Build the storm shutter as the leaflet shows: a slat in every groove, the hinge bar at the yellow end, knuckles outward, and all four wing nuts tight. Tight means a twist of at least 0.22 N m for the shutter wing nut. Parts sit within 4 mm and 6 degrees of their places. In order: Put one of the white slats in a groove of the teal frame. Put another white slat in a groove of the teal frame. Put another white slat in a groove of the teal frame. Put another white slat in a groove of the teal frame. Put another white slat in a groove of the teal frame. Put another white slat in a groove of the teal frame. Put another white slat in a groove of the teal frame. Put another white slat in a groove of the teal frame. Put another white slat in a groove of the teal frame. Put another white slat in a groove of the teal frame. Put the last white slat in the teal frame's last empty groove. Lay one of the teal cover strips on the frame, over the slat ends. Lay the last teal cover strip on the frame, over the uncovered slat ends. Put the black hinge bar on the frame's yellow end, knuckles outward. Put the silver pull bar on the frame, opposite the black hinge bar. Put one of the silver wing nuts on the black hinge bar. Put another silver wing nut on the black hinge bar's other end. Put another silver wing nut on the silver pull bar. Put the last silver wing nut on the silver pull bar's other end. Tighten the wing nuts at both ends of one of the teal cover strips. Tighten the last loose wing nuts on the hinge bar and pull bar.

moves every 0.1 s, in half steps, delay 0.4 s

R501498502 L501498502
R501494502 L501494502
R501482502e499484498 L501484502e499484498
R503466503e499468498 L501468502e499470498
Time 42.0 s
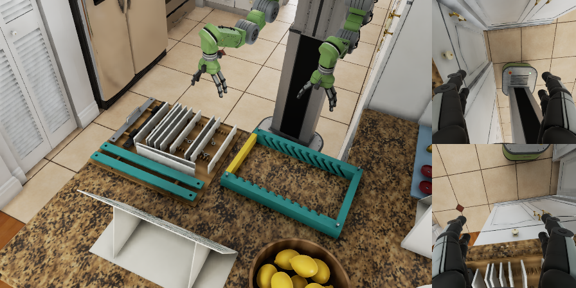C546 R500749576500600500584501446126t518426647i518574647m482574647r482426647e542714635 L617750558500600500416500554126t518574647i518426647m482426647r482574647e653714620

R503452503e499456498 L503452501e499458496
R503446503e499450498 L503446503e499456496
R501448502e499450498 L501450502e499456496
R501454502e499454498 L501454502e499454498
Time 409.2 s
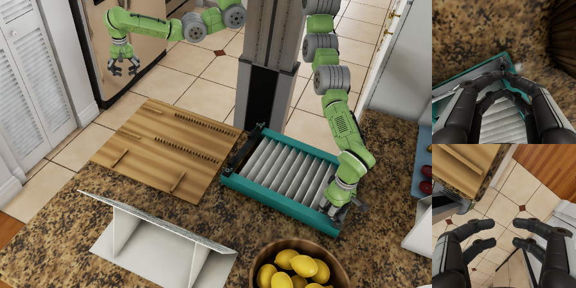C546 R411736577500600500401500483027t518479630i518522631m482522631r482479631e484689596 L600745412500600500416500446000t518505646i518491646m482494645r482505646e598673488

L504494500t500490496i500515493m500513494r500487494
L504490500t500492496i500513494m500511495r500489495
L506486501t500492497i500512495m500509496r500490496
L506482501t500493497i500511495r500491496
L504476500i500510496m500508497r500492496
L504470502i500508496
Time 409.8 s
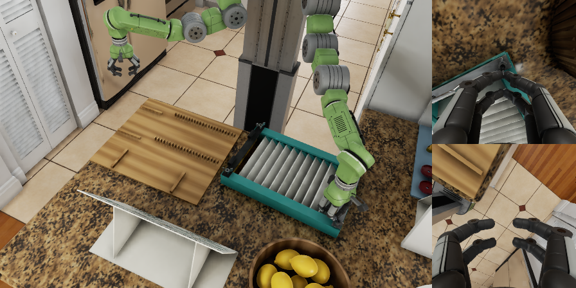C546 R411736577500600500401500483027t518479630i518522631m482522631r482479631e484689596 L600745412501600500416501446000t518506647i518491646m482494645r482505646e598673488

L501472507i500504499m500507497r500492497
L499484506t500494497i500505498
hold
Li500506498
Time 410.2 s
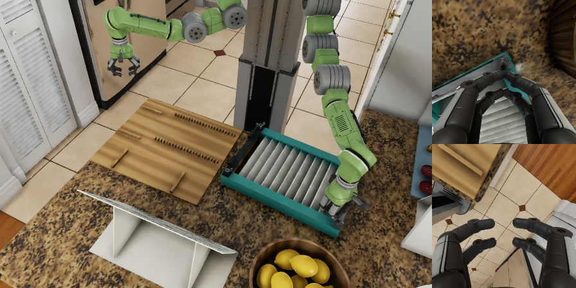C546 R411735577500600501401500483027t518479630i518522631m482522631r482479631e484689596 L601742411501600500416501447000t518505647i518495644m482494646r482506646e598672489

hold
Rt500500501 Li500506498
Rt500494506i500506505m500506506r500494505
Rt500480514i500522514m500522515r500478514
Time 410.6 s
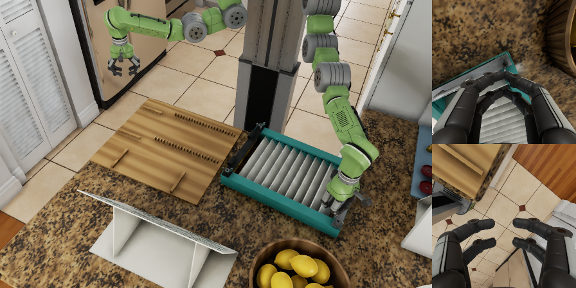C546 R411735577500600500401500483027t518479630i518522631m482522631r482479631e484689596 L601739412501600500416501446000t518505647i518494645m482494646r482506646e598671489

Rt500461516i500540516m500540516r500460516
Rt500458509i500544509m500543509r500456509
Ri500529501m500529501
Rt500486498i500513498m500514498r500486498
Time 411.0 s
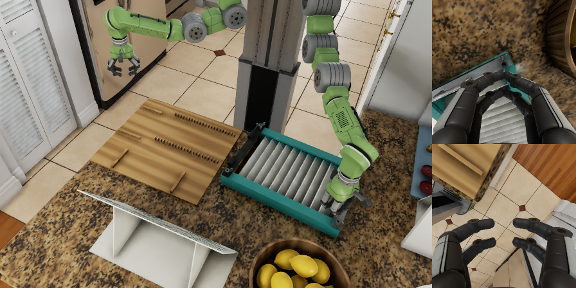C546 R411736577500600500401500483030t518477632i518523632m482523632r482477632e484689596 L601739412501600500416501446000t518505647i518493645m482494646r482506646e598671489

Ri500504499m500504499r500496499
hold
R502500501t500505500i500497500m500498500r500502500 L500496504t500490495i500511495m500512494r500488494
R508500493500496500500t500507500i500495500m500495500r500505500 L501486503500496500500t500480489i500525486m500526485r500474484
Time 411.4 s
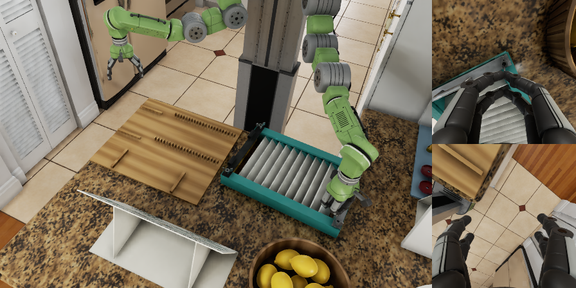C546 R411736577500600500401500483122t518432648i518570648m482570648r482430648e484689596 L601739412501600500416501446000t518505647i518493645m482494646r482506646e598671489

R515500478500488500500i500495500 L501476503500488500500t501480488i500526485m500527484r500473483
R525500463500478500500t500503500i500496500m500496500r500504500 L504476502499468502500t501479488i500526485m500527483r500473483
R535500448500470500500t500502500i500495500m500496500r500504500 L506486501499444502500t500479487i500527483m500528482r500472481
R550500431498460499500t500502500i500496500m500496500r500504500 L508494502502426501500t500478487i500528483m500529482r500471481
R561500414498452499500t500502500i500496500m500496500r500504500 L508496502500416500500t500477486i500529482m500530481r500470480
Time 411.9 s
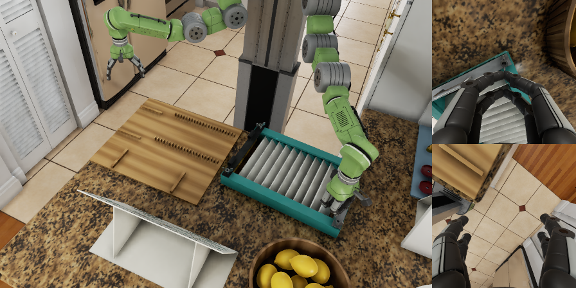C546 R411736576500600500402500482123t518431647i518570647m482571647r482429647e484690595 L601738412501600500416501445000t518504646i518494645m482494646r482505646e598670489

R566498403498448499500t500502500i500496500m500496500r500504500 L509498500500412500500t500476485i500530481m500531479r500469479
R566494399498446499500t500503500i500496500m500496500r500504500 L509500500500410500500i500531480m500532478r500468478
R566494399498444499500t500503500i500496500r500503500 L508498502500410500500t500475484i500532479m500533477r500467477
R566494399498444499500t500503500i500496500m500497500r500503500 L508500502500410500500t500474483i500533478m500534476r500466476
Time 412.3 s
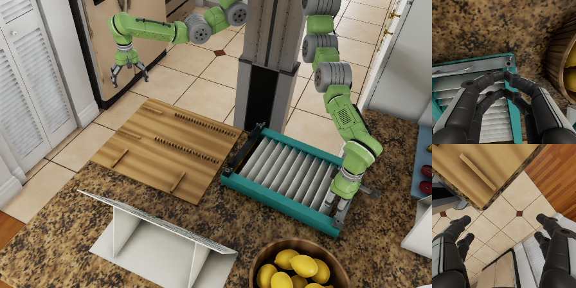C546 R419736565500600501408500461113t518435647i518564647m482565647r482435647e488690594 L602734412500600500442500418000t518504646i518495645m482495645r482505645e599671489

R567494397498444499500t500503500i500496500m500497500r500503500 L508500502500410500500i500533477r500465475
R568494398499442497500t500503500i500496500m500496500r500504500 L508500502500410500500t501473482i500534476m500535474r500464474
R569496400499442497500t500503500i500496500 L508500502500410500500t501472481i500535475m500536473r500463473
R570498403498444499500t500503500i500496500m500496500r500504500 L508498502500410500500t500471480i500536474m500537472r500463471
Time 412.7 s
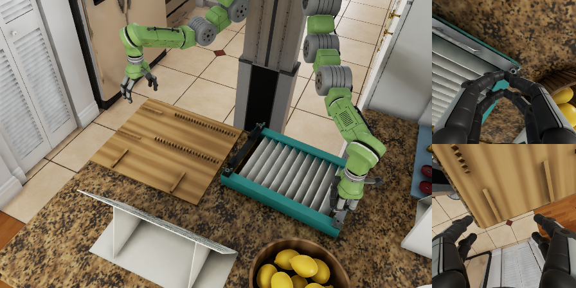C546 R433735543499600501431500428104t518439647i518559647m482560647r482439647e492690590 L604735411500600500505500400000t518504646i518495645m482495645r482504645e600673489

R575502408498444499500t500503500i500496500m500496500r500504500 L508498502500412500500i500537473m500538471r500462471
R577502411498444499500t500503500i500496500m500496500r500504500 L508498502500410500500t500470479i500537472m500539470r500461469
R575500412498444499500t500503500i500495500m500496500r500504500 L508498502500410500500t501470478i500538471m500539469r500460468
R573500411498444499500t500503500i500495500m500496500r500504500 L508498502500410500500t501469478i500539470m500540468r500460467
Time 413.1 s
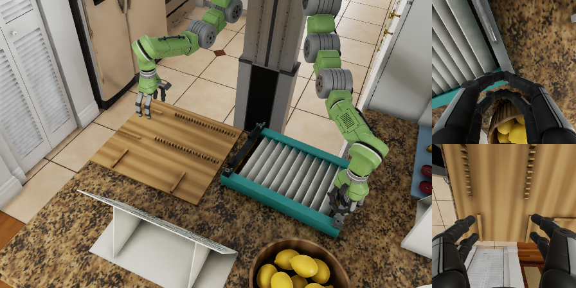C546 R448734520500600501467501406096t518443647i518555647m482557647r482443647e492689581 L605735411500600500567500425000t518504646i518495644m482495645r482504645e601676488

R574502409498444499500t500503500i500495500m500496500r500504500 L507498504500410500500t500468477i500540469m500541467r500459466
R576502410498444499500t500504500i500495500m500496500r500504500 L505498503500410500500t500468476i500540468m500541466r500459465
R581502413496444498500t500504500i500495500m500496500r500504500 L506498501500410500500
R586500417496444498500t500504500i500495500m500496500r500504500 L506498501500410500500
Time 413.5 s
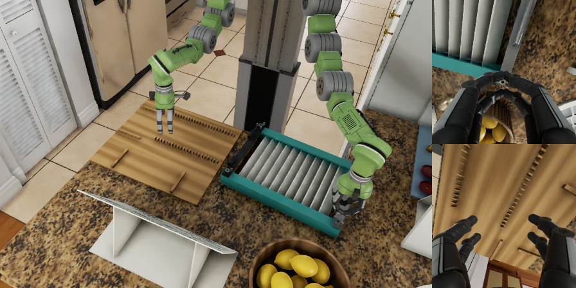C546 R464735500499600501508501400087t518447647i518550647m482552647r482448647e493688570 L607735410500600500599500483000t518504646i518495644m482495645r482504645e601677488

R586498420498444499500t500503500i500495500m500496500r500504500 L506498501500410500500
R587498418498444499500t500503500i500495500m500496500r500504500 L508498502500410500500
R584498421496446498500t500503500i500495500m500495500r500505500 L508498502500412500500
R576498424496450498500t500504500i500495500m500495500r500505500 L506498501498410499500
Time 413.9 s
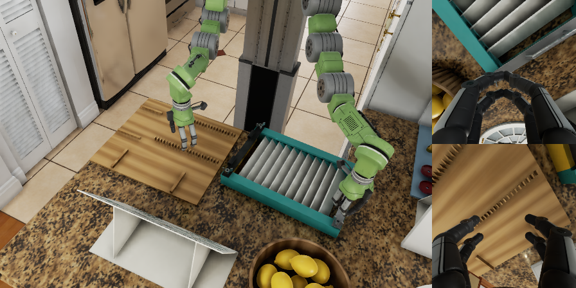C546 R481736481499600501548501412077t518451647i518544647m482547647r482453647e497686555 L609735410500600500588500548000t518504646i518495644m482495645r482504645e602678487

R565498432497456501500t500505500i500495500m500495500r500505500 L505500503498410499500
R558496442497462501500t500505500i500495500m500495500r500505500 L506498505500412500500
R546498456496470498500t500505500i500495500m500495500r500505500 L506496505500422500500
R536498469496476498500t500505500i500495500m500495500r500505500 L504496506500436500500
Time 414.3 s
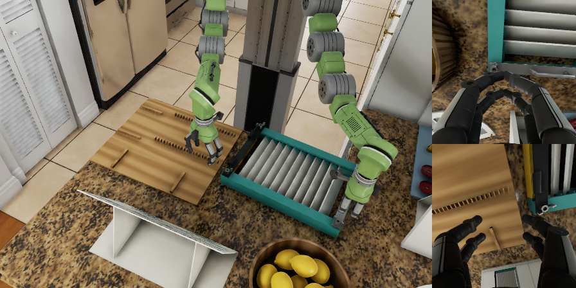C546 R500736463499600501579501439067t518455647i518538647m482543647r482457647e504680540 L611736409500600500539500592000t518504646i518495644m482495645r482504645e603679486

R521496479496484498500t500505500i500495500m500495500r500505500 L503498508500454500500
R512494488498490499500t500505500i500495500m500495500r500505500 L501498507500470500500
R504496497497494501500t500505500i500495500m500494500r500506500e504490488 L499496506500484500500e500492496
Rt500505500i500495500m500494500r500506500e501502498 L500496504
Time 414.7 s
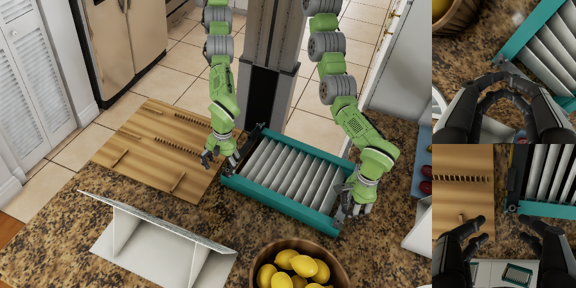C546 R514737449499600501594501467054t518462647i518532647m482536647r482464647e511668525 L613736409500600500470500596000t518504646i518495644m482495645r482504645e604679486

Rt500505500i500495500m500494500r500506500
Rt500505500i500495500m500494500r500506500
R499498506t500505500i500495500m500494500r500506500
Rt500505500i500495500m500494500r500506500
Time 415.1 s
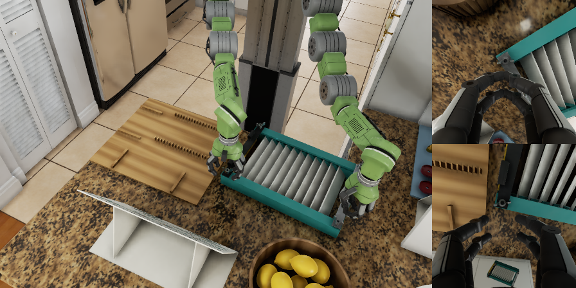C546 R517736445499600500596501474041t518468647i518526647m482530647r482470647e512666523 L613736409500600500452500588000t518504646i518495644m482495645r482504645e604679486

Rt500505500i500494500m500494500r500506500 L497496505
Rt500505500i500494500m500494500r500506500
Rt500505500i500494500m500494500r500506500
Rt500505500i500494500m500494500r500506500 L499496506
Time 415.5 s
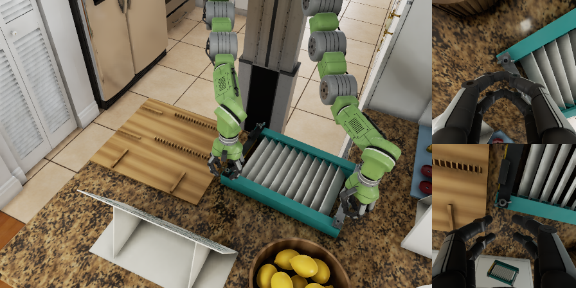C546 R516736445499600500596501473030t518474647i518520647m482524647r482477647e512666523 L613736409500600500452500588000t518504646i518495644m482495645r482504645e604679486

Rt500505500i500494500m500494500r500506500
R499496506t500505500i500494500m500494500r500506500
Rt500505500i500494500m500494500r500506500
Rt500505500m500494500r500506500
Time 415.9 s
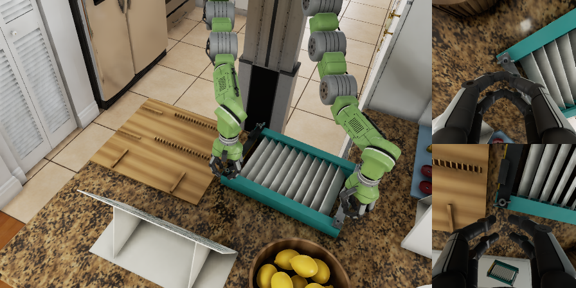C546 R517736445499600500596501473015t518481647i518513647m482516647r482484647e512666523 L613736409500600500452500588000t518504646i518495644m482495645r482504645e604679486

Rt500505500m500495500r500505500 L496498504
Rt500505499m500496499r500504499 L485502499
Rt500506500 L474508494500502500500
Rt500505498i500491496m500489496r500510496 L467512490498504499500
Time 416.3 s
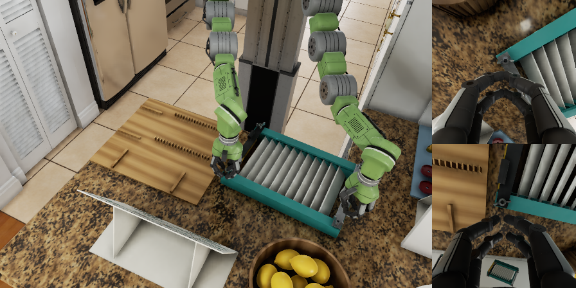C546 R517736445499600500596501473004t518487647i518507647m482509647r482491647e512666523 L613736409500600500453500588000t518504646i518495644m482495645r482504645e604679486

R499500511t500516491i500475485m500474485r500526485 L464518491498504499500
R502502523t500527482i500461471m500461471r500539471e502526514 L474520494
R506506537501498498500t500532477i500456462m500455461r500546461e502544528 L487522500
R508508546501496498500e500550536 L496520504
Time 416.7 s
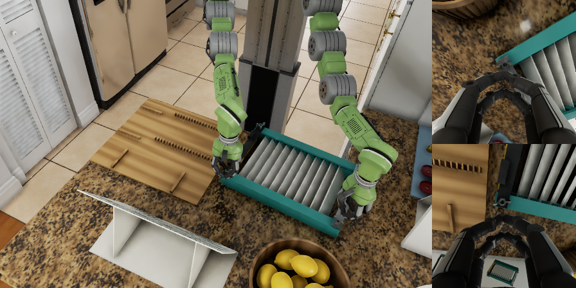C546 R517736445499600500596501473000t518493647i518506648m482507648r482494648e512666523 L610738408500600500453500588000t518504646i518495644m482495645r482504645e602677485

R506512547500496500500e501546534 L499516506499514502500
R503520535e501532521 L501508507499556502500
R501524521503498499500e501518507 L499500506498594499500
R500522509e499506497 L500496504498610499500
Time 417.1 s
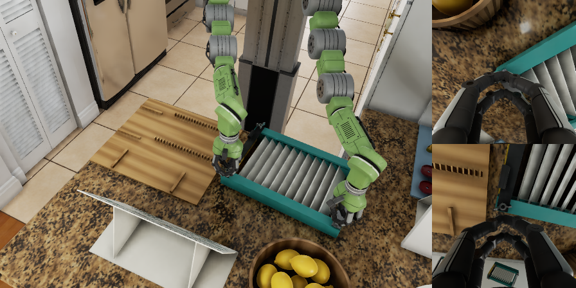C546 R517738450500600500597500474000t518495645i518504646m482504646r482495646e512675529 L605743405501600500454500589000t518504646i518495644m482495645r482504645e600675483

R498518504500514500500e499500497 L497498505500614500500
R498508504500558500500 L497498505500612500500
R499500506500598500500 L497498505500612500500
R499498506500614500500 L496496507500612500500
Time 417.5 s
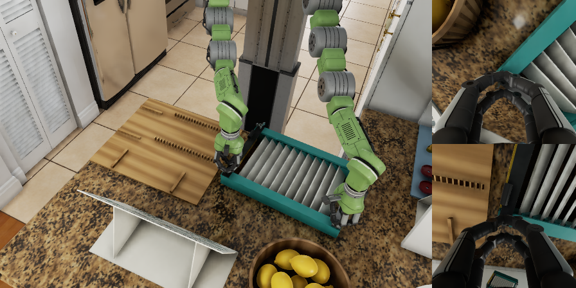C546 R518741455500600500597500476000t518495645i518504646m482504646r482496646e512680533 L605745406500600500491500600000t518504646i518495644m482495645r482504645e600675483

R500498504500616500500 L498496508500614500500
R500498504500616500500r500544462 L498496508500614500500
R499498506500616500500 L498496508500612500500
R497500505500616500500e500490496 L498496508500612500500
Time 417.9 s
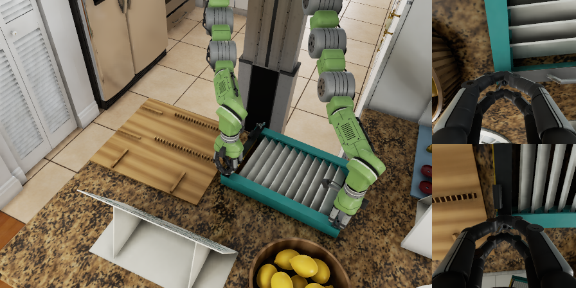C546 R518744455500600501574500432000t518495645i518504646m482505646r482496646e512679533 L605745405500600500575500566000t518504646i518495644m482495645r482504645e600674483

R497500505500616500500 L498496508498612499500
R497500505500618500500 L497496505498614499500
R497500505500618500500 L497496505501612498500
R496500504500616500500e500490496 L497496505501612498500
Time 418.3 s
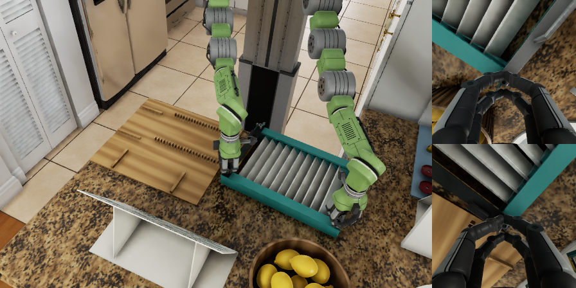C546 R519744455500600501507501400000t518495645i518504646m482505646r482496646e512676533 L605745405499600500600501498000t518504646i518495644m482495645r482504645e600673483

R496498504500588500500e500504496 L499494506498586499500
R497492505500500500500 L499488506498498499500
R497484505500420500500 L499484506500418500500t500471480i500537473m500537472r500462471
R500480504500386500500 L499480506500386500500t500474483i500533477m500534476r500466475
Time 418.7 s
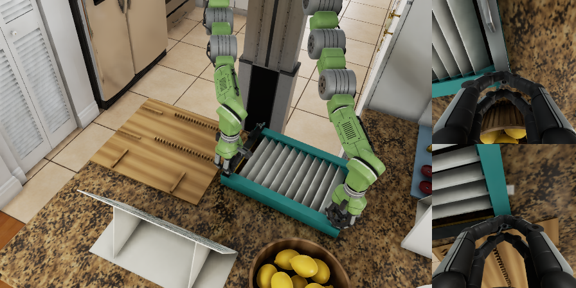C546 R519744455501600500421501439000t518495645i518504646m482505646r482496646e512673533 L605745405500600501557501418000t518504646i518495644m482495645r482504645e600670482

R501482503500380500500 L499482506500380500500t500471480i500537473m500537472r500462471
R501488503498380499500 L499488506500380500500t500468477i500540469m500541467r500459466
R500494504498380499500 L499492506500380500500i500540467m500541466r500458465
R498496504500380500500 L499494506500380500500i500540468
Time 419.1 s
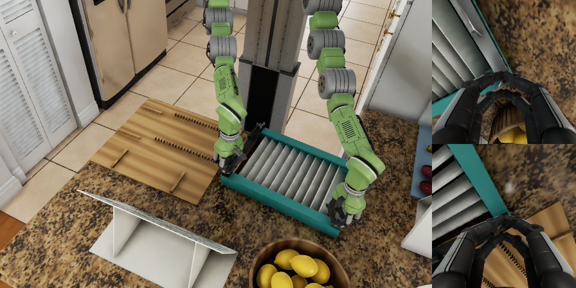C546 R518743456501600501423501437000t518495645i518504646m482505646r482496646e512675533 L605743405500600500560500420000t518504646i518495644m482495645r482504645e600671483

R498498504500382500500 L499496506500382500500
R498496504500382500500 L499496506500382500500
R500498504500380500500 L500496504498380499500
R501498503500380500500 L500498504498380499500
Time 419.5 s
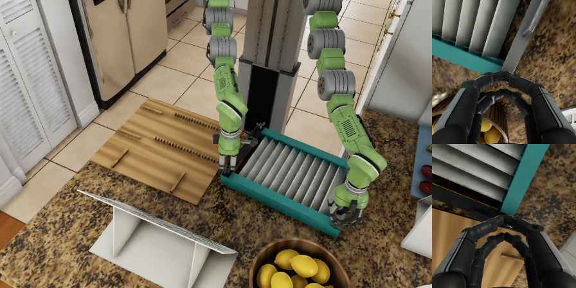C546 R519740456500600500501500400000t518495645i518504646m482505646r482496646e512677533 L605741405500600500600500497000t518504646i518495644m482495645r482504645e600673483

R500502504500380500500 L499502506500380500500
R500504504500380500500 L499502506499380502500
R500508504498388499500 L500504504499388502500
R500512504498410499500 L500510504500410500500
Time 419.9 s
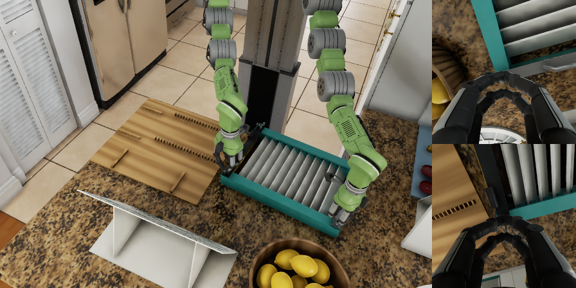C546 R518740455500600501579500438000t518495645i518504646m482505646r482496646e512679533 L605741405500600500565500576000t518504646i518495644m482495645r482504645e600674483

R499514506500452500500 L497512505500450500500
R499508506500524500500e500504496 L497508505498524499500
R497504505500584500500e499500497 L499502506498586499500
R497502505500608500500 L499502506500610500500
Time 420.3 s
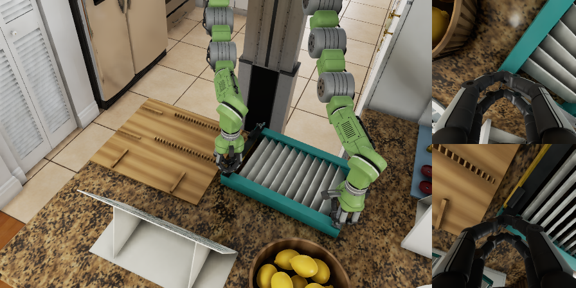C546 R519741455500600500598500520000t518495645i518504646m482505646r482496646e512681533 L605742405500600500484500599000t518504646i518495644m482495645r482504645e600675483

R496502504500612500500 L499502506500614500500
R496502504500612500500 L496500507500614500500
R496502504500612500500 L496500507500614500500
R497500505500614500500 L496500507500614500500
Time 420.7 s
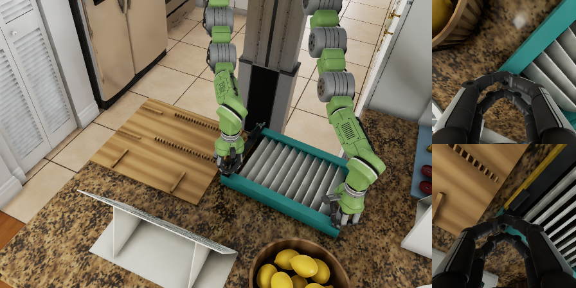C546 R519743455500600500600500502000t518495645i518504646m482505646r482496646e512682533 L605744405500600499502501600000t518504646i518495644m482496645r482504645e600674483

R500500504501614498500 L497498510500614500500
R502498505501612498500 L497498510501614498500
R500498504500612500500e501490494 L497500510501612498500
R500498504500612500500 L497498510500612500500
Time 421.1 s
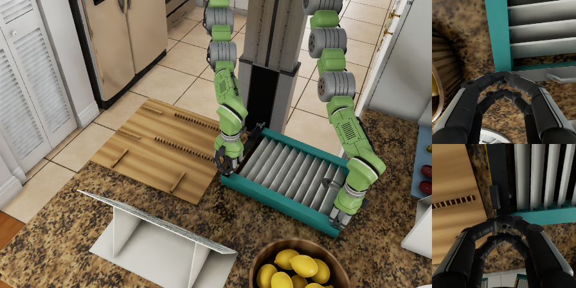C546 R518744455500600500576500434000t518495645i518504646m482505647r482496646e512681533 L605744405500600499568501573000t518504646i518495644m482496645r482504645e600674483

R498498504500612500500 L498498508500612500500
R496498503500612500500 L499500506500612500500
R496498503500612500500e498488495 L499500506500612500500
R496498503500612500500 L498498508501612498500
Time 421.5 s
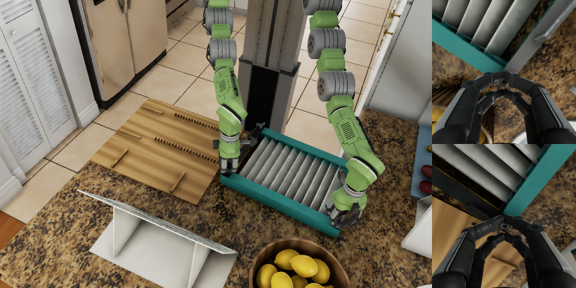C546 R519744456500600501501501400000t518495645i518504646m482505646r482496646e512678533 L605744405500600500600500497000t518504646i518495644m482496645r482504645e600674483

R496498503500598500500 L499498506499600497500
R496498503499558502500 L499498506498558499500
L499498506500518500500
Lt500469477i500539469m500540467r500459466
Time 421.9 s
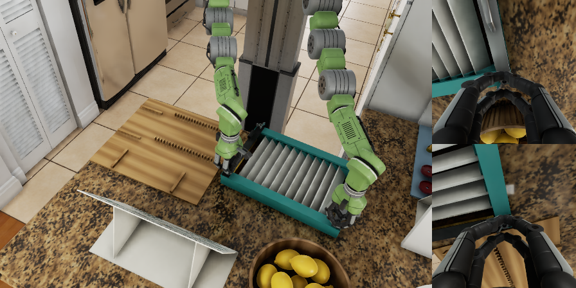C546 R519744456501600501427501432000t518495645i518504646m482505646r482496646e512676533 L605745405499600500565501424000t518504646i518495644m482496645r482504645e600672483

Lt500474483i500533477m500534476r500465475
R500498504500484500500 L499496506498484499500t500479488i500526485m500527484r500472483
R500492504500440500500 L500490504498440499500t500481489i500524486m500524485r500475484
R500486504499400497500e499514497 L500484504500400500500t500483491i500520489m500522488r500478487e499496497
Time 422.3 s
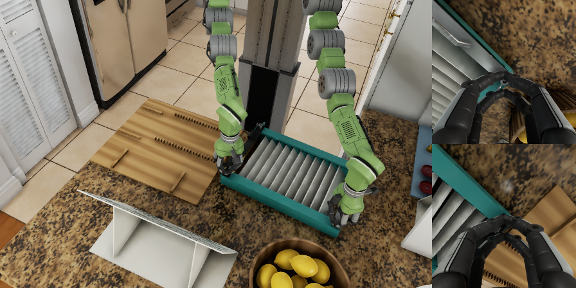C546 R519744455500600500404500472000t518495645i518504646m482505646r482496646e512674532 L605745406500600500524500403000t518504646i518495644m482496645r482504645e600671483

R500484504499384497500 L500480504500384500500t500480488i500525485m500526484r500473483
R499486506500380500500 L501482507500380500500t501476485i500529481m500530480r500469479
R500488504500380500500 L501488507500380500500t501473482i500533477m500534475r500465474
R500494504500382500500 L499494506500382500500t500471480i500537473m500538471r500462470
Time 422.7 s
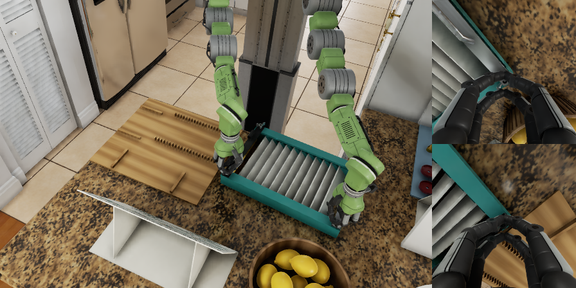C546 R519744455500600501411500454000t518495645i518504646m482505646r482496646e512674532 L605744406500600500542500409000t518504646i518495645m482495645r482505646e600672483

R498496504500380500500 L498496504500380500500t500468476i500540468m500541466r500459465
R498498504500380500500 L498496504500380500500r500458465
R498498504500380500500 L499496506500380500500
R498500504500380500500 L499496506498380499500
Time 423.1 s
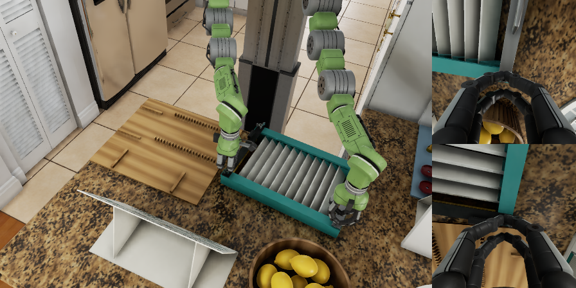C546 R519741456500600501479501402000t518495645i518504646m482505646r482496646e512677533 L605742406500600500597500475000t519504646i518495644m482495645r482505645e600673483

R500498504498380499500 L499498506498380499500
R499500506500380500500 L499500506499380502500
R499504506500380500500 L499502506499380502500
R500508504500388500500 L500506504500388500500
